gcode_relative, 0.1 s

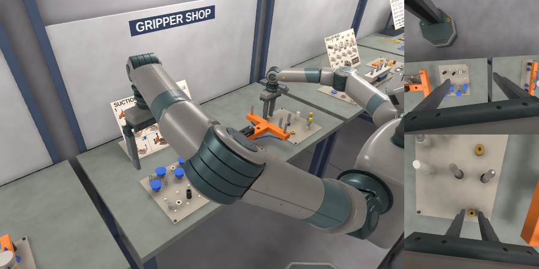R 728 -408 31, -1 0 -100, 9 100 0, 40. L 544 471 376, 0 0 -100, 0 100 0, 128. Base. Camera 9 785 887, 59 -55 -59, -69 -73 -2

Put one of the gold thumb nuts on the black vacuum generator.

T1 G91 G1 X0.4 Y0.3 Z-3.1
